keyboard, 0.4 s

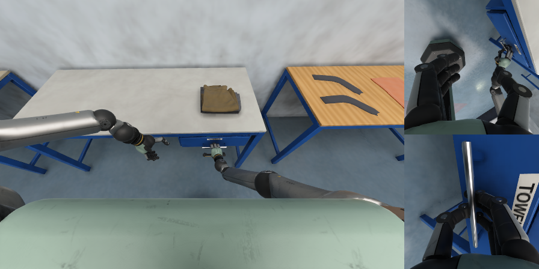R 89 919 462, -11 55 83, -1 -83 56, 0, tips 0 1 141, 23 -4 141, 0 11 148, -23 -6 140. L -229 658 307, 32 94 10, 73 -31 61, 69, tips 0 56 145, 23 -31 146, 0 -31 147, -23 -31 147. Base. Head 0 58. Camera 1564, 0 85 53, 100 0 0

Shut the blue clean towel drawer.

R> r1 s1 thumb 0 1 0 ring 0 -1 1
